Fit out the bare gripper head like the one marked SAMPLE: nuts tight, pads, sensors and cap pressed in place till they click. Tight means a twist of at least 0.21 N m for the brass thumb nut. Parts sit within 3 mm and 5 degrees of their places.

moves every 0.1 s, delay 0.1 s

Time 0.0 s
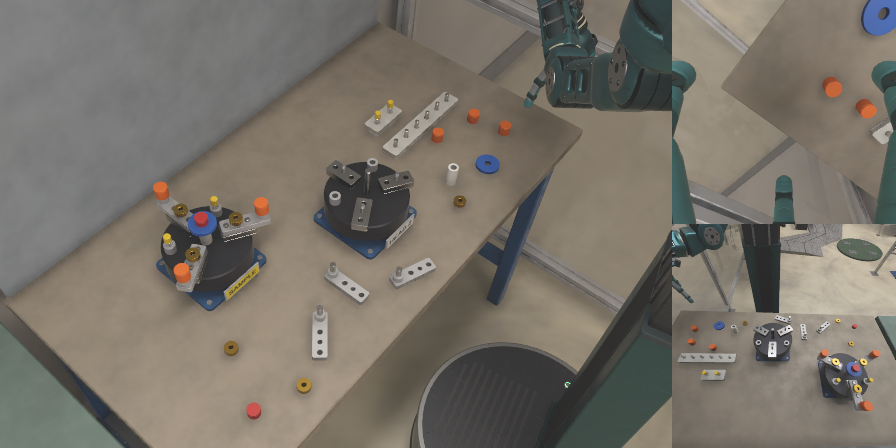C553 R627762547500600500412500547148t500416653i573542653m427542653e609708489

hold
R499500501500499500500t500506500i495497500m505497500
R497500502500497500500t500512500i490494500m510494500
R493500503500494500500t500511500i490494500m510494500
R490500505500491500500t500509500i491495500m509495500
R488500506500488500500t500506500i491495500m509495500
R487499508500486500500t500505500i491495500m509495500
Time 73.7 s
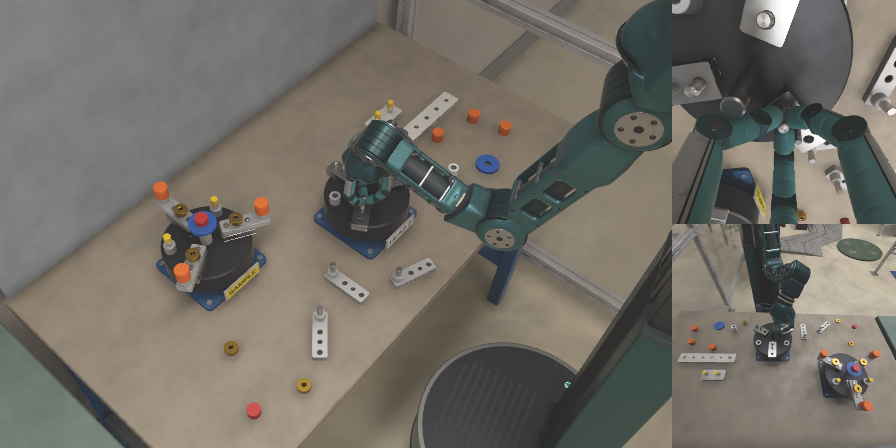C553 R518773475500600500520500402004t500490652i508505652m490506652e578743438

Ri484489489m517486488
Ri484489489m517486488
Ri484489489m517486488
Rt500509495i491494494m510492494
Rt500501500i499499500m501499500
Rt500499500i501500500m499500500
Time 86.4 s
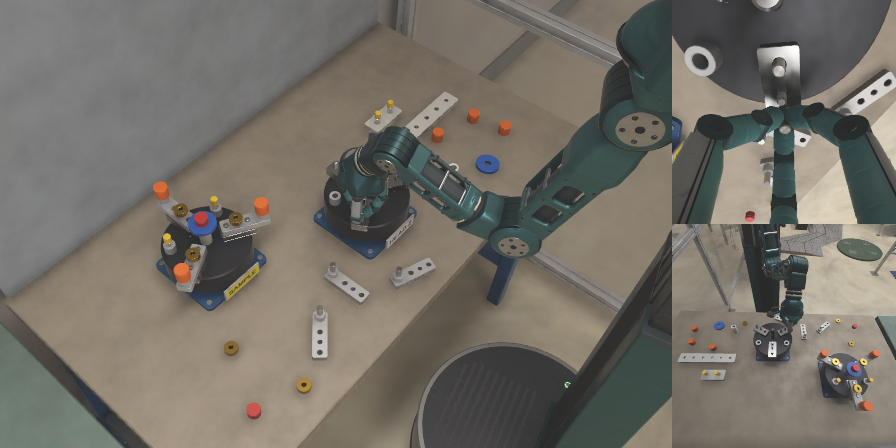C553 R516773464501600498571498429004t500491651i509505652m491505652e584745435

R500502499
R500502499
R500502499
hold
hold
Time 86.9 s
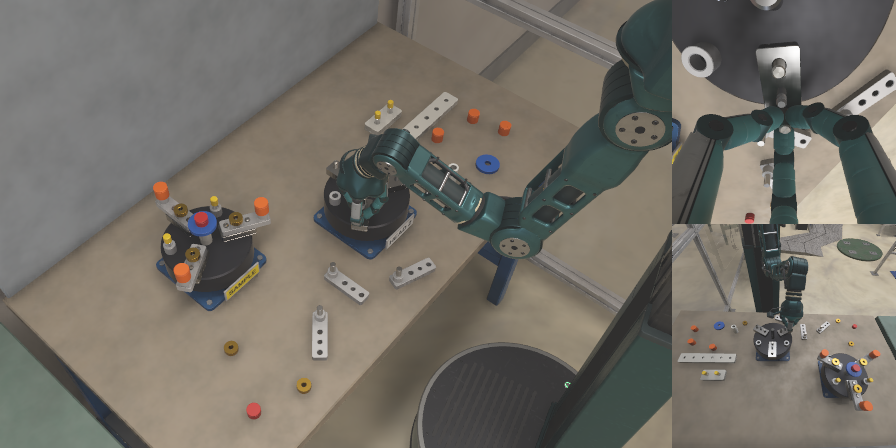C553 R516774464500600498571499429004t500491651i509505652m491505652e584745435

Rt500511494i484491489m516490489
Rt500505498i493496496m507496496
Rt500499500i501500500m499500500
Rt500499500
Rt500498500i501501500m499501500
Rt500498500i501501500m498501500
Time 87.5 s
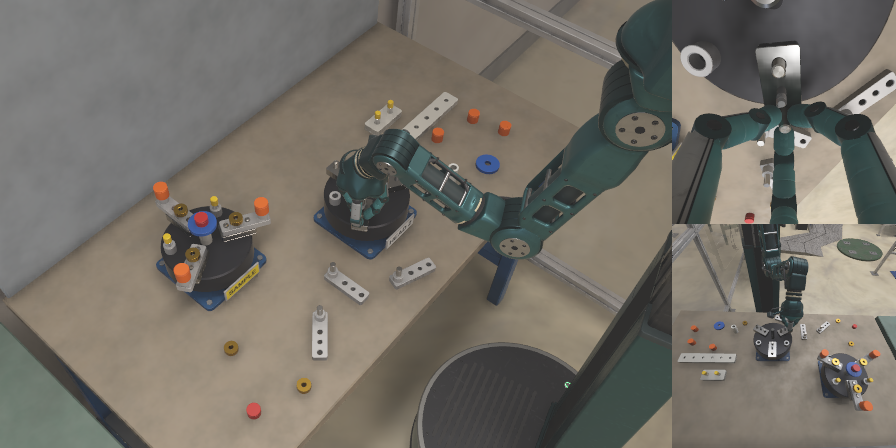C553 R516774464500600498571498429008t500488652i511506652m489506652e584745435

Rt500496500i504502500m496502500
Rt500495500i504502500
Rm497502500
Ri502501500
Rt500499500
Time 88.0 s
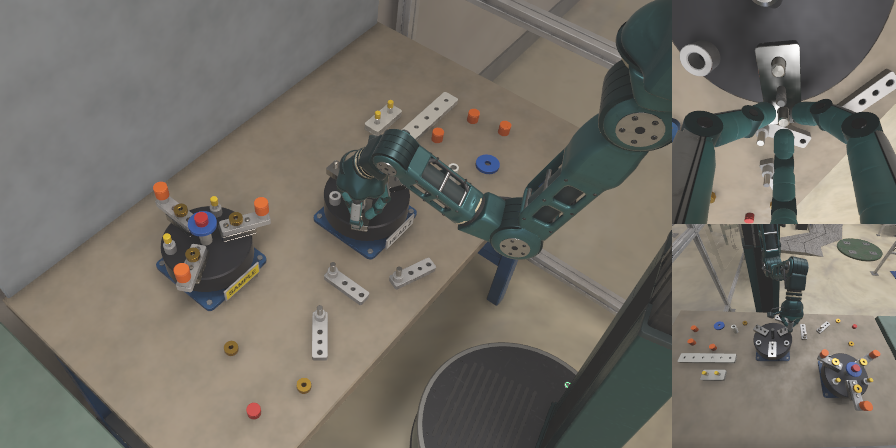C553 R516774464500600498571498429018t500483652i515509652m485509652e584745435

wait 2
R500499500e501496500
R500493500e501490500
R500484500e500483500
R500478500e499479500
R500476500e499478500
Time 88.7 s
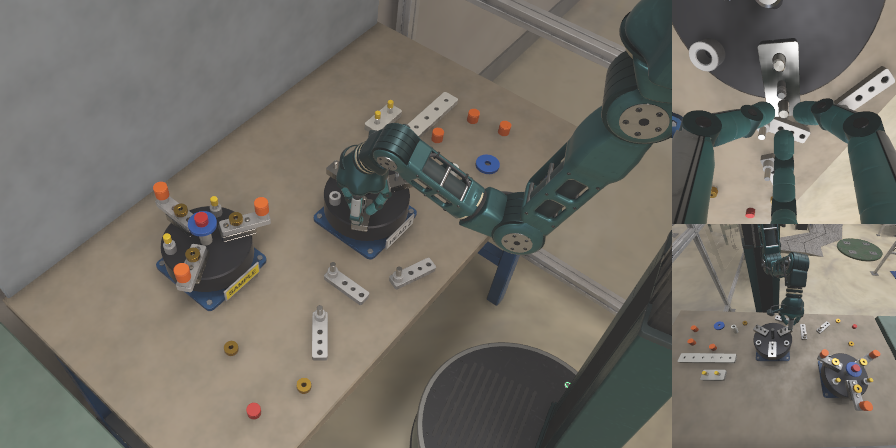C553 R516769464500600498571498429019t500482652i516509652m484509652e585741435

R500479500e500479500
R500484500e501482500
hold
hold
hold
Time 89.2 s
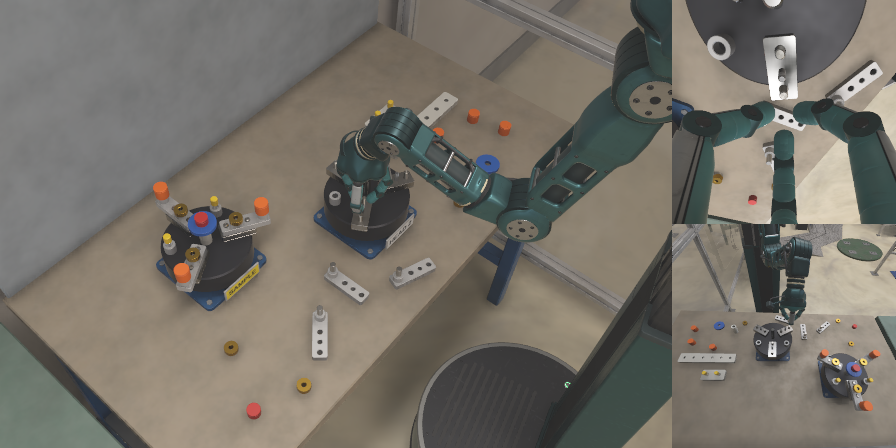C553 R516761464500600498571498429019t500482652i516509652m484509652e585732435

hold
hold
R499500497500499500500t500496500i503502500m497502500
R498500494500497500500t500490500i508505500m492505500
R497501490500496500500t500486500i513507500m487507500
R496502486500495500500t500483500i515509500m485509500
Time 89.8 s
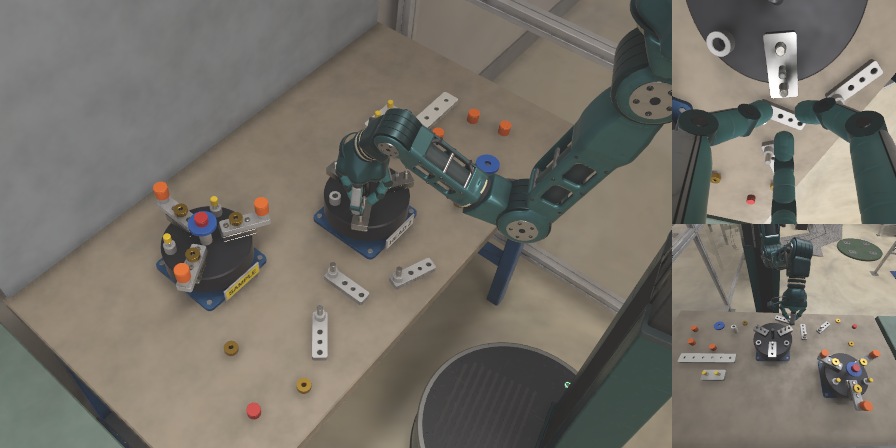C553 R515761463501600498572498431026t500478652i518511652m482511652e585732434

R494503481500492500500t500486500i514508500m486508500
R491503477500490500500
R489504471500488500500
R488505467500487501500
R488506465500486501500
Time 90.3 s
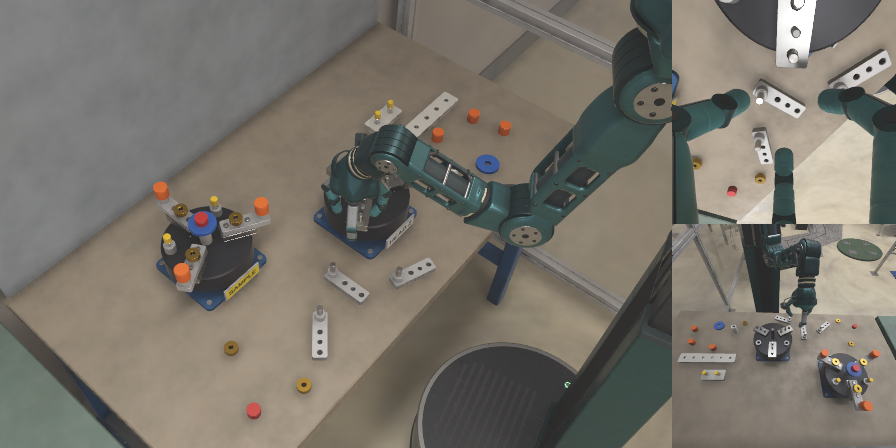C553 R511763452501600499582498442065t500459652i535520652m465520652e584732432

R488506465500485500500
R488508466500485500500
R488510467500486501500
R489513467500486501500
R490515467499485500500
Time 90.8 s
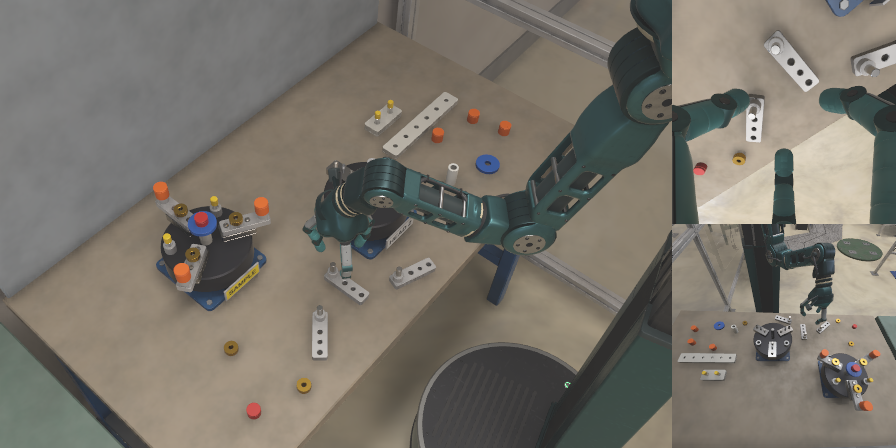C553 R505767434501600500594499466066t500459652i536521652m464521652e583732427

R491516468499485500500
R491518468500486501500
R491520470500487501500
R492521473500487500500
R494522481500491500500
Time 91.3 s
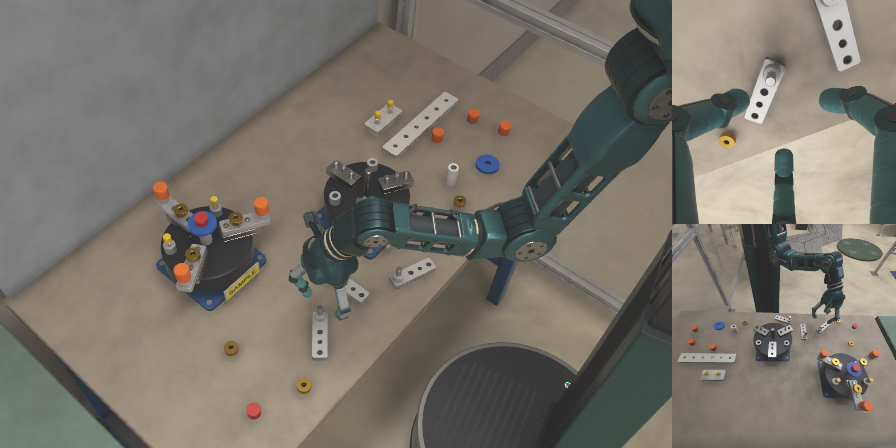C553 R500776417501600500600499491066t500459652i536521652m464521652e582732424

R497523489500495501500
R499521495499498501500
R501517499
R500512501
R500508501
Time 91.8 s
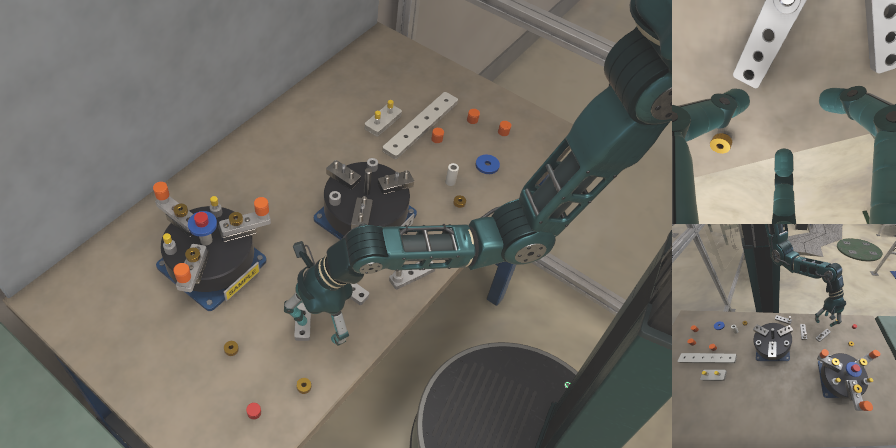C553 R498787411500600500600500501066t500459652i536521652m464521652e581731423

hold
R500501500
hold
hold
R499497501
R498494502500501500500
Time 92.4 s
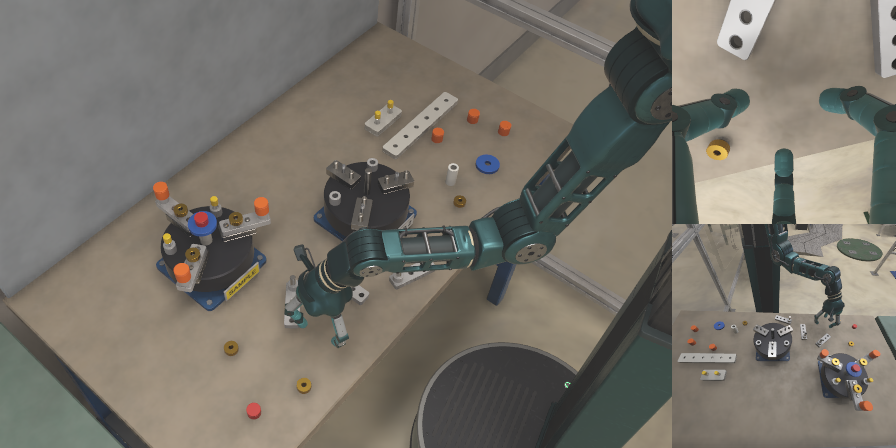C553 R498789411500600500600500501066t500459652i536521652m464521652e581731423

R498490502500503500500
R498487501500504500500
R495484502500506500500
R493483504500509500500
R491486506500513500500
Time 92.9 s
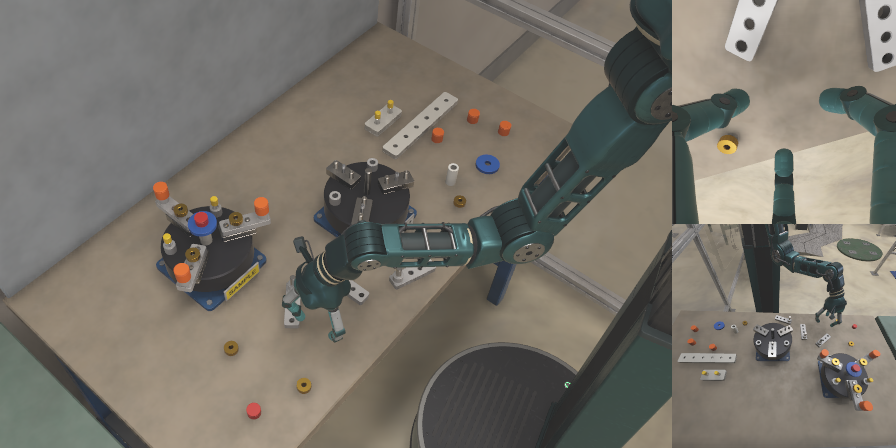C553 R497784412500600500600500495066t500459652i536521652m464521652e580731422

R490491508501515500500
R489495510501516500500
R489497510500517500500
R490499511500517500500
R490499511500516500500
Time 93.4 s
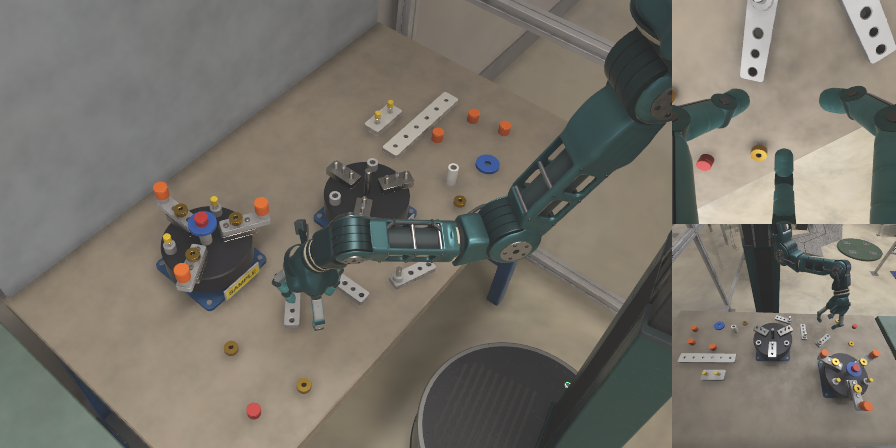C553 R492779416500600500595500468066t500459652i536521652m464521652e573728422

R490499510500516500500
R490499510501517500500
R490499511501517500500
R490499511500516500500
R490500511500516500500
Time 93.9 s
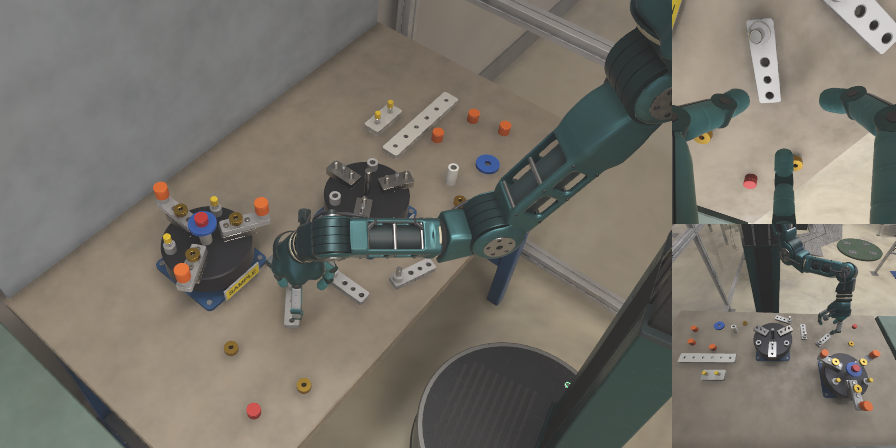C553 R486779422500600500581500441066t500459652i536521652m464521652e566725421

R490501511501517500500
R490503510501517500500
R490505509500516500500
R492511508500513500500
R495515506500510500500
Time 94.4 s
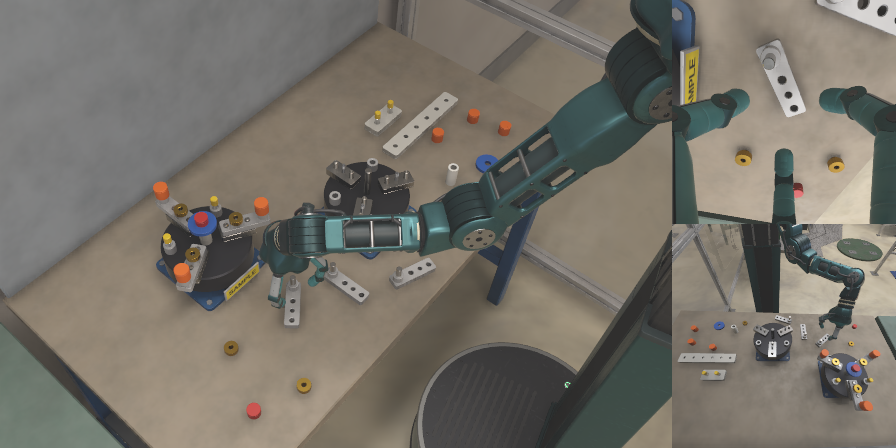C553 R481780427500600500560500420066t500459652i536521652m464521652e557719421

R497516503500507500500
R499514501
R500511500500502500500
R501508500
R500504500
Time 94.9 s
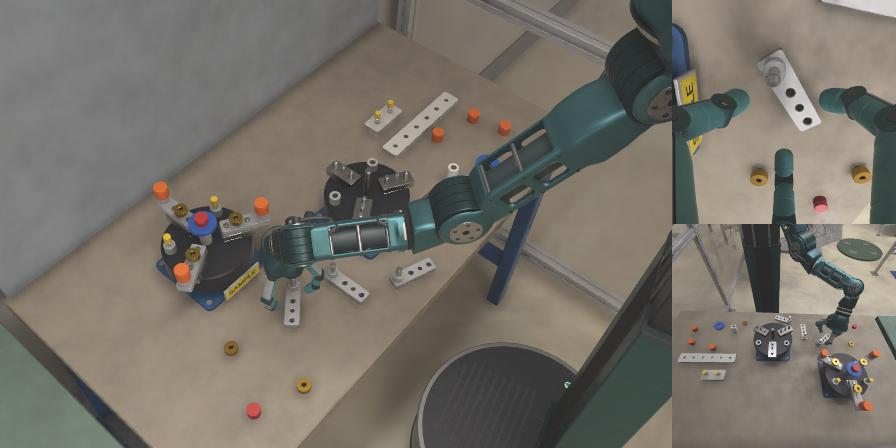C553 R480788429501600500550500413066t500459652i536521652m464521652e552715421

hold
hold
hold
R501503500
R501506500
R500509500
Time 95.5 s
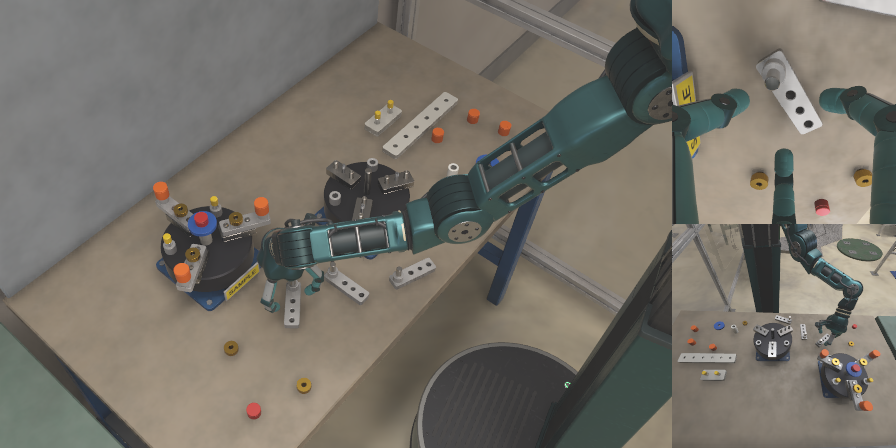C553 R480789429500600500550500413066t500459652i536521652m464521652e552715421

R499511500
R500514500
R500515500
R500514501
R500513500
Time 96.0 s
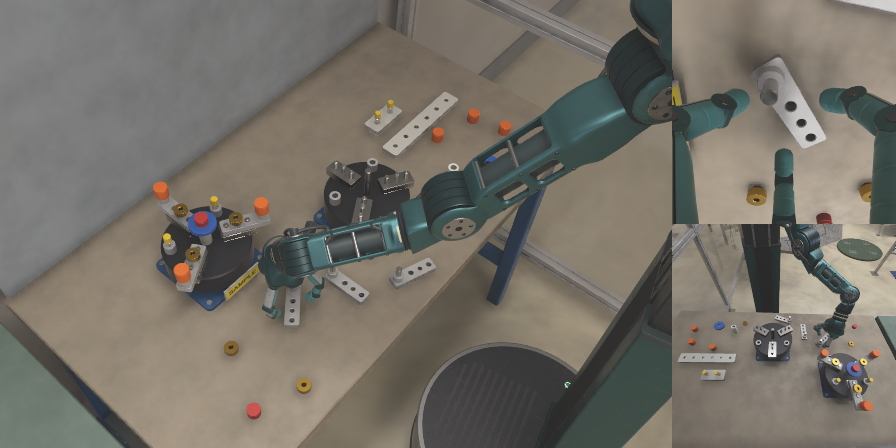C553 R480796429501600500550500413066t500459652i536521652m464521652e548712420

R499510500
R500507500e486483498
hold
hold
R500500500
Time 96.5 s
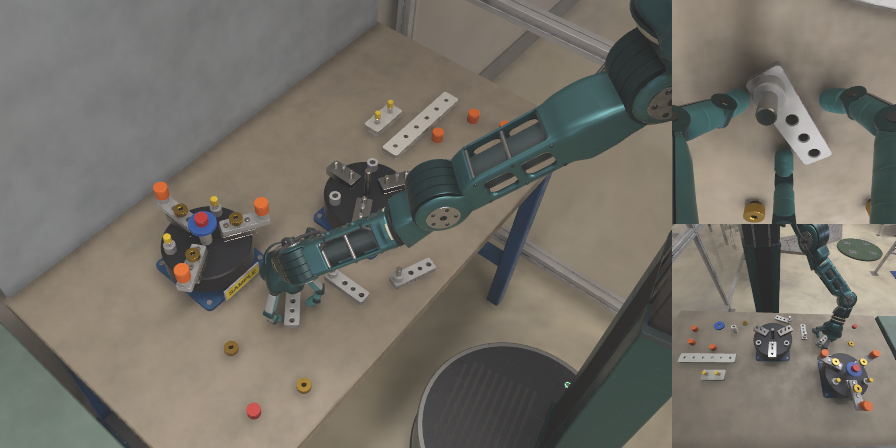C553 R480800429501600500550500413066t500459652i536521652m464521652e542705420

hold
hold
Rt500502500i498499500m502499500
Rt500505500i496498500m504498500
hold
Rt500504500i496498500m504498500
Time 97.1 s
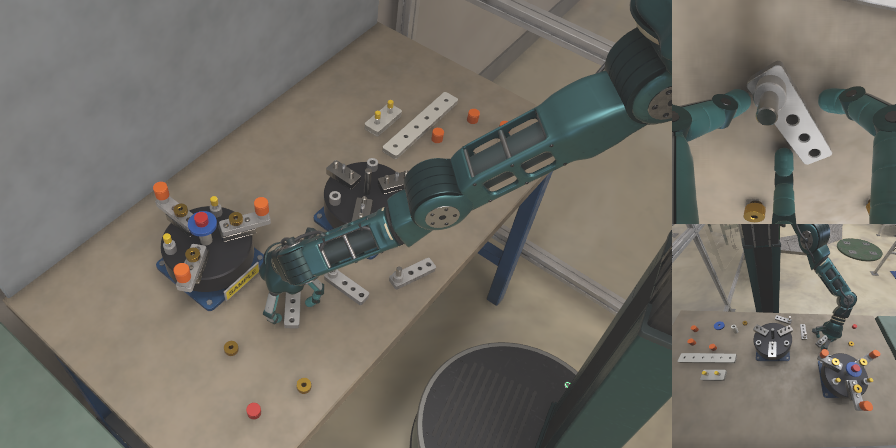C553 R480800429500600500550500413063t500461652i535520652m465520652e542704420

Rt500504500i496498500m504498500
Rt500504500i496498500m504498500
Rt500504500i496498500m504498500
Rt500504500i496498500m504498500
Rt500504500i496498500m504498500
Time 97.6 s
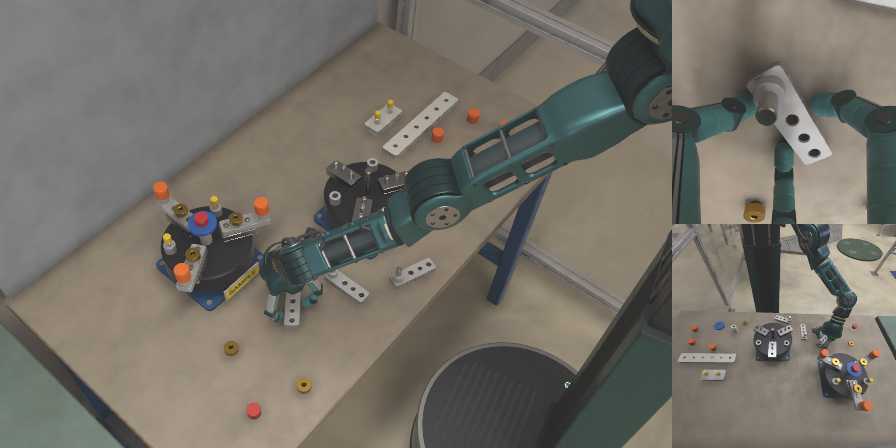C553 R480800429500600500550500413049t500468652i529517652m471517652e542704420

Rt500504500i496498500m504498500
Rt500504500i496498500m504498500
Rt500505500i501500500m504498500
Rt500505500m499500500
Rt500501500i499499500m501500500
